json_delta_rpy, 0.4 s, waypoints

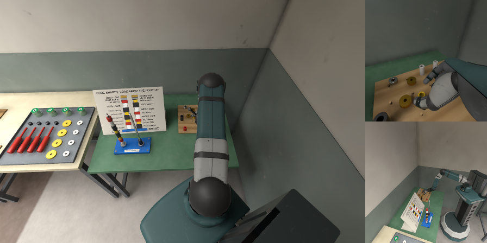R 562 -379 783, 63 11 -77, 16 -99 -1, 23, tips 15 21 125, 16 73 126, 6 44 74. Base. Head -36 52. Camera 1 129 1645, 50 -36 -78, -58 -81 0

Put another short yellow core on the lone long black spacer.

{"arm": {"position": {"x": 0.7, "y": -1.5, "z": -30.4}, "grip": 0.23, "thumb": {"thumb_x": 0.1, "thumb_y": 0.1, "thumb_z": 0.0}, "index": {"index_x": -0.1, "index_y": -0.3, "index_z": 0.0}, "middle": {"middle_x": 0.0, "middle_y": 0.1, "middle_z": 0.2}}, "base": {"forward": 0.1, "left": 0.0, "turn_left": 0.0}}
